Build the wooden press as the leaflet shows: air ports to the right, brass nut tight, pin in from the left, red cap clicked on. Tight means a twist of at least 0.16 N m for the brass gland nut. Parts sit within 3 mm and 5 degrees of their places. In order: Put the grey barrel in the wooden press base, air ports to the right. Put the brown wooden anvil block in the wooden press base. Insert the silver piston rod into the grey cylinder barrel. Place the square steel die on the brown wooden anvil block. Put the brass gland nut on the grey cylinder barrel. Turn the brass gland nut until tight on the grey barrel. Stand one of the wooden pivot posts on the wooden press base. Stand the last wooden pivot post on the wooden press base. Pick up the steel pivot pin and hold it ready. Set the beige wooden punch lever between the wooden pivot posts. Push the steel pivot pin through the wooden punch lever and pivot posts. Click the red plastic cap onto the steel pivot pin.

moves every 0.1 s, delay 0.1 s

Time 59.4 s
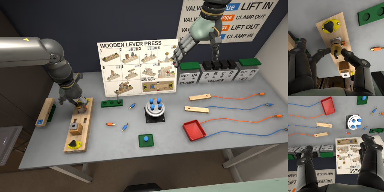C552 R546582354500600499400500491126t500425645i523574647m500574647r477574647e592496295 L417644347491600503592510461024t500522643i523418644m500480645r477421645e384535294

Lt500476489m500536482
hold
hold
Lt500487496m500520493
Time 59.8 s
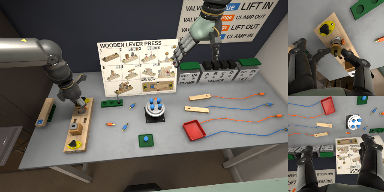C552 R546582354500600499400500491126t500425645i523574647m500574647r477574647e592496295 L417644347491600505583510446024t500521643i523418644m500480645r477421645e384534293

Lt500501500m500501500
Lm500500499
Lt500501500m500500499
hold
L500499500500498500500t500501500m500501500
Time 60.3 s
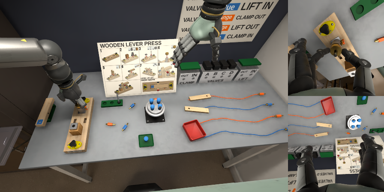C552 R546582354500600499400500491126t500425645i523574647m500574647r477574647e592496295 L417644347492600505584510446028t500523644i523418644m500477646r477421645e384534293

L500499500500486500500t500505500i500499499m500496500r500498499
L500499500500472500500t500509501i500489493m500492501r500488493
L500499499500459500500i500484490m500491501r500483490
L501499499500449500500t500505501i500484489m500495501r500483489
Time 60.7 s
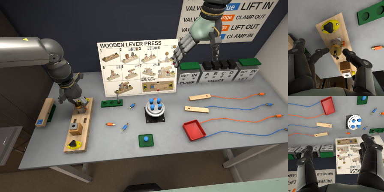C552 R546582354500600499400500491126t500425645i523574647m500574647r477574647e592496295 L417644347491600502596510472038t500529644i523413641m500473646r477415642e385535294

L500499499500445500500i500489492r500489492
L500499499500444500500i500494495r500494495
L500499499500445500500i500497497r500496496e503509504
L500500499500444500500i500498498r500497497e503503503
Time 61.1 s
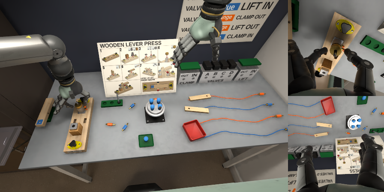C552 R546582354500600499400500491126t500425645i523574647m500574647r477574647e592496295 L417644347492600495585510552045t500532645i523399631m500469647r477401632e385540295

L500499499500446500500r500496496e502502502
L500499499500445500500i500496496r500496496
L500499499500444500500e498505499
L500499499500444500500e496501497
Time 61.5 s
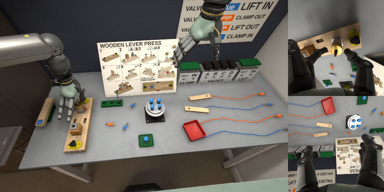C552 R546582354500600499400500491126t500425645i523574647m500574647r477574647e592496295 L417644347497600491519509598045t500532645i523400632m500469647r477401633e385542295

L499498499501445500500i500497498
L500499499500445500500
L500499499500445500500r500496496e494505495
L500499499500445500500e492500493
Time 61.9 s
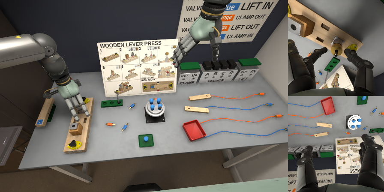C552 R546582354500600499400500491126t500425645i523574647m500574647r477574647e592496295 L417644347504600493432508573045t500532645i523398630m500469647r477402633e381545292

L500499498500445500500
L500499498500444499500
L500499499501445499500r500496496e491509491
L500499499501445500500
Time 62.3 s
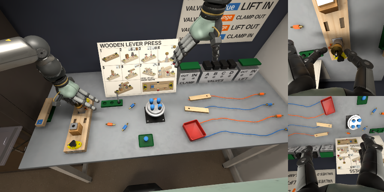C552 R546581354500600499400500491126t500425645i523574647m500574647r477574647e592496295 L417644347508600500400508499045t500532645i523397629m500469647r477402633e376547287

L501499499500444500500
L500499498500446499500e496507496
L500499499500455499500r500496496
L501499499500465500500
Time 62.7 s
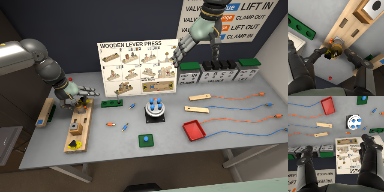C552 R546582354500600499400500491126t500425645i523574647m500574647r477574647e592497295 L417645347506600506425508434045t500532645i523397629m500469647r477402633e374551285

L501500498500480500500
hold
Lr500496496
hold
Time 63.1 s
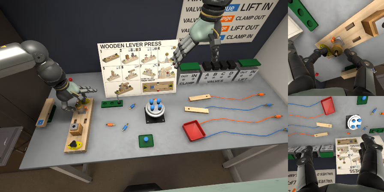C552 R546583354500600499400500491126t500425645i523574647m500574647r477574647e593496295 L417645347504600507443508418045t500532645i523397629m500469647r477403634e373552285

Lt500498500m500502500r500495495
L500500499t500495500m500506500
L499501498t500492500m500509500
L500501498t500490500m500511500
Lt500493498i500501501m500510497r500496496
Lt500499500i500499500m500501500r500495496
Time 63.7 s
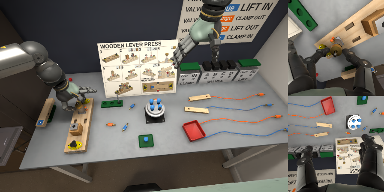C552 R546583354500600499400500491126t500425645i523574647m500574647r477574647e593496295 L416646347504600507443508418031t500525645i523397629m500477647r477402633e373553285

Lt500493498i500501501m500511496r500496496
L500499499t500483495i500504504m500526490r500499499
L500499499500502500500t500474489i500507506m500538480r500503503
L500499499500514500500t500474488i500508506m500538479r500505504
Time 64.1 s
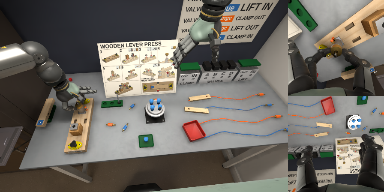C552 R546583354500600499400500491126t500425645i523574647m500574647r477574647e593496295 L417646347504600507443508418025t500523645i523399631m500480646r477402633e373553285

L501499499500528500500t500475489i500507505m500536481r500506504
L501499499500540500500t500477490i500507505m500535482r500505504
L500499499500550500500i500507504m500534483r500506504e505491507
L500499499500554501500t500478491i500507504r500506504
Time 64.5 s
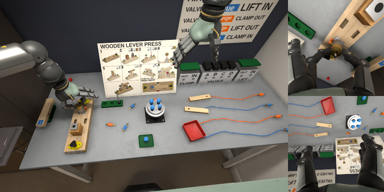C552 R546583354500600499400500491126t500425645i523574647m500574647r477574647e593496295 L417646347506600504417508445024t500522644i523408637m500480646r477408638e374552285

L501499499500555501500i500507504m500533484r500504502
L501499499500554500500t500479491i500507504r500503502
L501499499500554500500i500507504m500532484r500503501
L501499499500554500500r500503502e514489513
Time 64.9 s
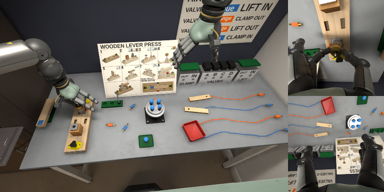C552 R546583354500600499400500491126t500425645i523574647m500574647r477574647e593497295 L416646347507600497403508523024t500522644i523416642m500480646r477414641e377549289

L501500499500555500500
L502500498500555500500r500503501
L502500498500555500500r500501500
L502500498500554500500e514488510
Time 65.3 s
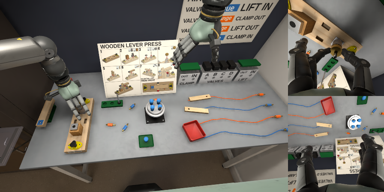C552 R546583354500600499400500491126t500425645i523574647m500574647r477574647e593496295 L416646347503600492451509587024t500522644i523421645m500480646r477417643e382544293

L501500498500555500500r500503501
L501500498500555500500
L502500498500554500500
L501500498500555500500t500478491r500503501e506496504
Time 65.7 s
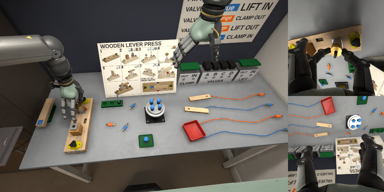C552 R546583354500600499400500491126t500425645i523574647m500574647r477574647e592496295 L416646347496600491530510595024t500522644i523421645m500480646r477420644e387538296

L501500498500554500500
L501500498500554500500
L501500498501554500500e498499498
L501500498501556500500e492506495
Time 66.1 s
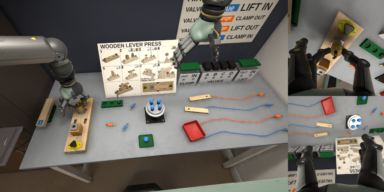C552 R546583354500600499400500491126t500425645i523574647m500574647r477574647e593496295 L416646347491599495590510543024t500522644i523421645m500480646r477423645e388535297

L500500498500554500500
L500500498500546500500e496500497
L501500498500535500500
L501500498500519500500
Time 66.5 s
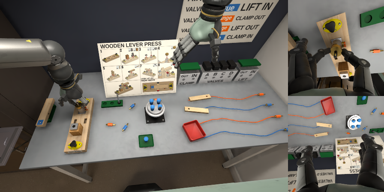C552 R546583354500600499400500491126t500425645i523574647m500574647r477574647e593496295 L416646347490600503594510467024t500522644i523421645m500480646r477423645e385535294

L501500499500507500500
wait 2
L501499498t500484494m500525490
Lt500494498m500509497
L501499499t500501500m500500501
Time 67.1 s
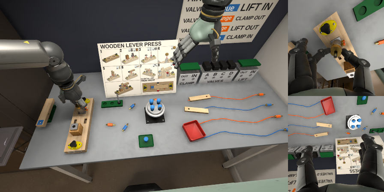C552 R546583354500600499400500491126t500425645i523574647m500574647r477574647e593496295 L416646347491600504587510451025t500522644i523421645m500479646r477423645e385535294

Lm500500499
L500498499t500501500m500501500
L500498499500498500500t500501500m500501499
L500498499500486500500t500503500i500498499m500498500r500498499
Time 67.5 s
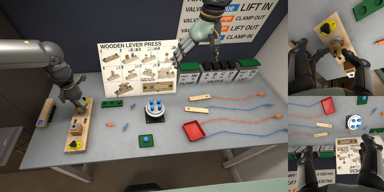C552 R546583354500600499400500491126t500425645i523574647m500574647r477574647e593496295 L416646347491600504587510451029t500524644i523421645m500477647r477423645e384535294

L501498499500472500500t500508500i500491495m500493500r500491495
L500499499500459500500t500509501i500486492m500491500r500486492
L500500499500450500500t500506500i500483489m500494500r500482489
L500499499500446500500t500503500r500485491
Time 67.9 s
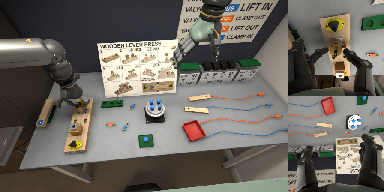C552 R546583354500600499400500491126t500425645i523574647m500574647r477574647e592496295 L416646347490600500599510497042t500530645i523411640m500471647r477413640e385537295

L500499500500445500500t500501500i500491493r500492495
L500499500500445500500i500494495r500494495
L500499499500446500500i500496496e503504503
L500499499500445500500r500496497e503499502
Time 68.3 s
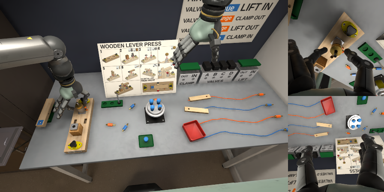C552 R546583354500600499400500491126t500425645i523574647m500574647r477574647e593496295 L416646347494600492562510578045t500532645i523399631m500469647r477400631e385542296

L500499499501446500500i500498498
L500499498500446500500e497504498
L500499499500446500500
L499499500500446500500e496506497
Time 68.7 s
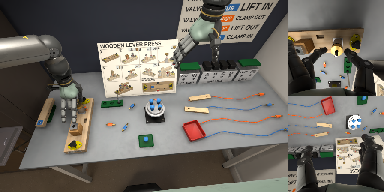C552 R546582354500600499400500491126t500425645i523574647m500574647r477574647e593496295 L417645347500600491495509599045t500532645i523397629m500469647r477397629e384543295

L499500498500445500500
L500499499500446500500e491506493
L500499498500446500500e492502493
L500498498500446500500
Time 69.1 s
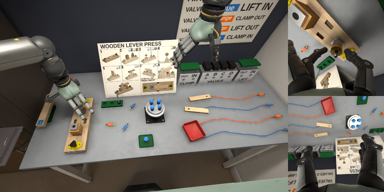C552 R546583354500600499400500491126t500425645i523574647m500574647r477574647e593496295 L417646347506600495417508555045t500532645i523397629m500469647r477397629e379546291

L500499499500446500500
L500500499500446500500e492509493
L500499499500446500500
L500498499500445500500
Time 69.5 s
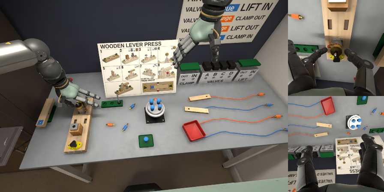C552 R546583354500600499400500491126t500425645i523574647m500574647r477574647e593496295 L416646347507600501401507487045t500532645i523397629m500469647r477397629e376548288

L500499498500447500500
Re499501502 L501499498500454500500e498505498
L501499499501465500500
L501499499501480500500
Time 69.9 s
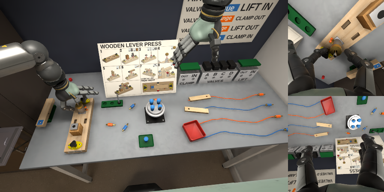C552 R546583354500600499400500491126t500425645i523574647m500574647r477574647e593497295 L417645347504600506435507424045t500532645i523397629m500469647r477397629e374552285

hold
hold
hold
L500500499500500499500t500497500m500503500
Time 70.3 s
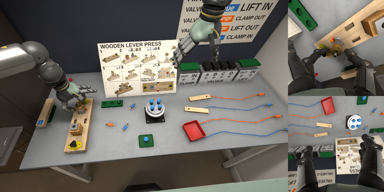C552 R546583354500600499400500491126t500425645i523574647m500574647r477574647e593497295 L417646347503600507444508418045t500532645i523397629m500469647r477397629e373552285

L500501500t500493500m500507500
Lt500490500m500510500
Lt500498500m500502500
Lt500492498i500503503m500512497r500501501
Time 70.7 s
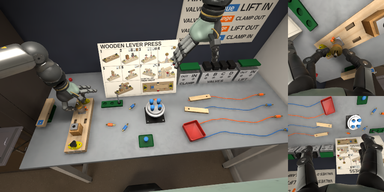C552 R546583354500600499400500491126t500425645i523574647m500574647r477574647e593497295 L416646347504600507444508417032t500526645i523397629m500476647r477397629e373553285

Lt500484494i500506505m500524490r500504503
Lt500474490i500506505m500536482r500507506
L501499498500502500500t500474489i500506505m500536481
L501499499500514500500t500474489i500506505m500536481r500506505
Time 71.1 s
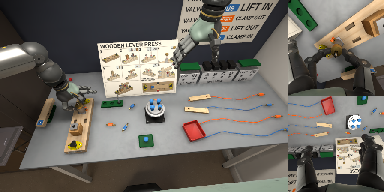C552 R546583354500600499400500491126t500425645i523574647m500574647r477574647e593497295 L416646347504600507443508418024t500522644i523403634m500480645r477403634e373553285

L501499499500528500500i500506505r500506505
L501499499500541500500i500507505r500507505e504492506
L501499499500550500500
L501499499500554500500
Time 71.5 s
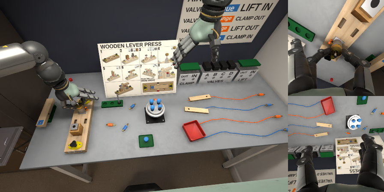C552 R546583354500600499400500491126t500425645i523574647m500574647r477574647e593497295 L417647347507600503412508453024t500522644i523409639m500480645r477410640e374551286

L501499499500555500500i500503502
L501499499501555500500
L501499499501554500500e513488512
L501499499500554500500
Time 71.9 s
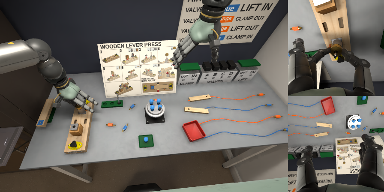C552 R546583354500600499400500491126t500425645i523574647m500574647r477574647e593497295 L416647347508600497406508533024t500522644i523413641m500480645r477414642e377548289

L501499498500554500500
L501500498500555500500
L501500498500555500500
L501500498500554500500e516487511
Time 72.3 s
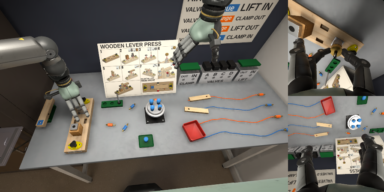C552 R546583354500600499400500491126t500425645i523574647m500574647r477574647e593497295 L416646347503600491460509591024t500522644i523413641m500480645r477414642e382543293

L501500498500555500500
L501500498500555500500
L501500498500555499500e507497505
L501500498500555499500
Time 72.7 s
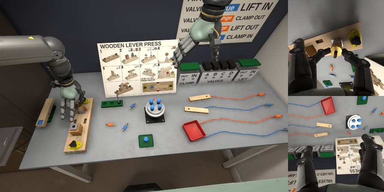C552 R546583354500600499400500491126t500425645i523574647m500574647r477574647e592496295 L416646347496600491540510591024t500522644i523413641m500480645r477414642e387537297

L500500498500554500500e501502501
L500500498501554500500
L500500498501555500500e496500497
L501499499500554500500e497500498
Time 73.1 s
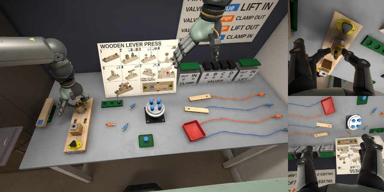C552 R546583354500600499400500491126t500425645i523574647m500574647r477574647e593496295 L416646347491600497594509533024t500522644i523413641m500480645r477414642e387536296

L501499499500553500500
L500500499500546500500
L500500499500535500500
L501499499500519500500
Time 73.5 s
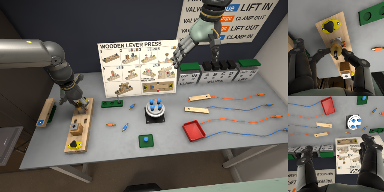C552 R546583354500600499400500491126t500425645i523574647m500574647r477574647e593497295 L416646347491600502592509462024t500522644i523413641m500480645r477414642e386535295

L501499499500507500500
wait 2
Lt500481492m500529487r500498499
Lt500493498m500510497r500499500
L501498499t500501500m500500501
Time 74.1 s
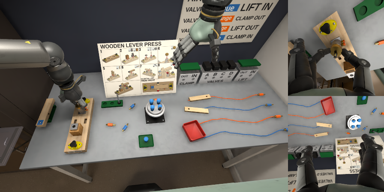C552 R546583354500600499400500491126t500425645i523574647m500574647r477574647e593497295 L416646347491600503587509452024t500522644i523413641m500480645r477413641e386534294

Lm500500499r500501500
Lt500501500m500500499
L500499499500498499500t500501500
L500498499500486500500t500503500i500499499m500498500r500496498
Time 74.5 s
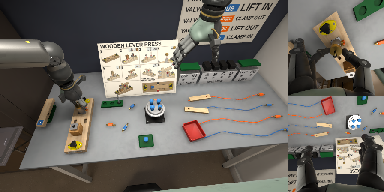C552 R546583354500600499400500491126t500425645i523574647m500574647r477574647e593497295 L416646347491600503587509452029t500524644i523413641m500477646r477417644e386534294

L500498499500472500500t500508500i500494496m500493500r500494496
L501499499500459500500i500491494m500491501r500489493
L500500500500450500500i500491493m500494501r500485489
L500500499500447501500i500494495r500487491
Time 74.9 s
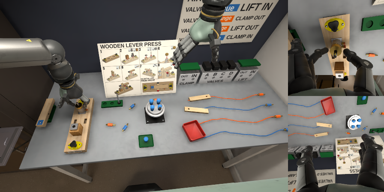C552 R546583354500600499400500491126t500425645i523574647m500574647r477574647e593497295 L416646347491600499600509498042t500530644i523407637m500471646r477413641e385536295

L500499499500447501500i500496496r500492494e504510505
L500499499500446500500t500501501
L500499499500445500500r500496497
L500499499500445500500i500495496r500496496e502505502
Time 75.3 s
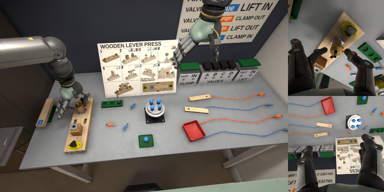C552 R546583354500600499400500491126t500425645i523574647m500574647r477574647e593497295 L416646347493600493570510571045t500532645i523406637m500469647r477403634e386541296

L500499499500445500500r500496496
L500498499500446500500r500495496e497505498
L499499499499446500500
L499499499499446500500i500496497
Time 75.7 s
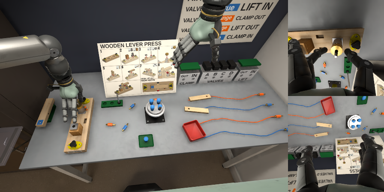C552 R546582354500600499400500491126t500425645i523574647m500574647r477574647e593496295 L417645347500600491494509599046t500532645i523404635m500469647r477398630e384543295

L499500498500446500500e493503494
L499499499500446501500i500496497
L500498499500445500500i500496496
L500499498500446500500
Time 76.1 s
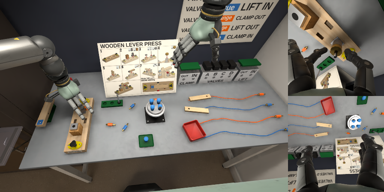C552 R546582354500600499400500491126t500425645i523574647m500574647r477574647e593496295 L416645347506600494423508564046t500532645i523400632m500469647r477397629e380545292

L500499498500446500500i500496497e492507492
L500499499500446500500i500498498
L500499499500446500500i500496497
L501499498500445500500
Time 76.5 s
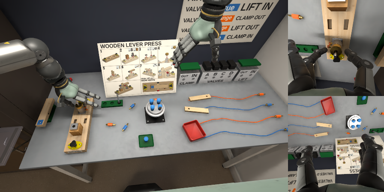C552 R546582354500600499400500491126t500425645i523574647m500574647r477574647e593496295 L416645347508600501401508487046t500532645i523399631m500469647r477397629e376549287

L501499498500446500500i500499499e497505497
L501499499500446500500e500498500
L500499499500446500500i500499499
L501499499500455500500e502503503
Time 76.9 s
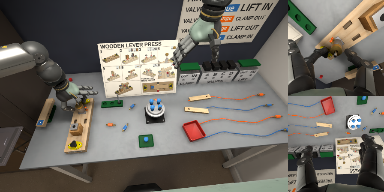C552 R546583354500600499400500491126t500425645i523574647m500574647r477574647e593496295 L416646347504600507442508419046t500532645i523399631m500469647r477397629e374551285

L501499499500466500500
L501499499500481500500
L500500499500493500500
L500499499
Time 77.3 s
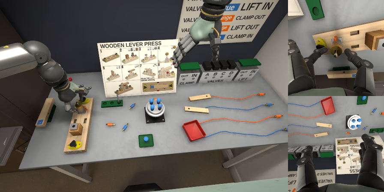C552 R546582354500600499400500491126t500425645i523574647m500574647r477574647e593496295 L416645347501600508480508402046t500532645i523399631m500469647r477397629e374552286

hold
Lt500498500m500502500
L501500498t500494500m500505500
Lt500491500m500508500
L501500498t500489500m500510500
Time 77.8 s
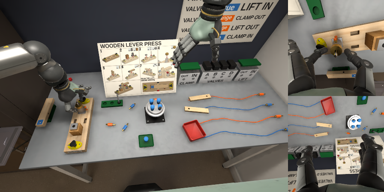C552 R546582354500600499400500491126t500425645i523574647m500574647r477574647e593496295 L416645347501600508481508402042t500531645i523399631m500471647r477397629e374552286

L501500499t500496499i500499499m500506499r500501501
Lt500487496i500501501m500518494r500504503
Lt500479491i500504503m500531485r500506505
Lt500473488i500506505m500538480r500506505
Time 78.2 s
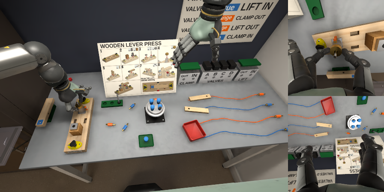C552 R546582354500600499400500491126t500425645i523574647m500574647r477574647e593496295 L417646347501600508481508402028t500524645i523400631m500478646r477398630e374552286

L501499499500503500500i500507505r500506505
L501498499500514500500t500474488i500506505r500506505
L500498499501527500500i500507505r500507505
L500499499501540500500i500507504r500507505e500495500
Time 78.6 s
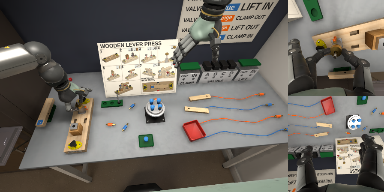C552 R546582354500600499400500491126t500425645i523574647m500574647r477574647e593496295 L417646347501600507472507404025t500522644i523407637m500480645r477405636e374552286

L500499499500550500500i500504503r500504503
L501499499500554500500i500504502r500504502
L501499499500555500500i500504502r500501501e506491507
L501499499500555500500i500501501
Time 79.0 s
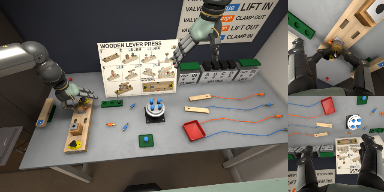C552 R546582354500600499400500491126t500425645i523574647m500574647r477574647e593496295 L417646347506600504417508444024t500522644i523413641m500480645r477412641e374550286

L501499499500554500500i500503501r500502501
L502499499500555500500i500502501r500501500
L502499499500556500500i500498498e515489514
L502499499500554499500r500502501
